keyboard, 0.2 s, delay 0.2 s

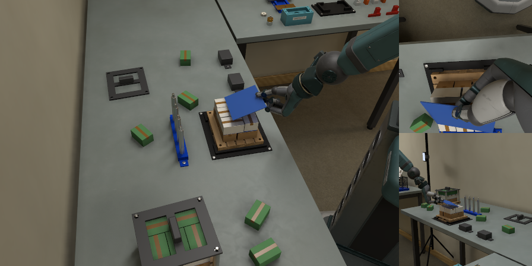R 169 641 746, -78 30 55, 18 95 -25, 0, tips 15 39 125, 17 51 125, 6 45 62. Base. Camera 769, 0 72 69, 100 1 0

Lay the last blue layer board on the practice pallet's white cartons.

> s2
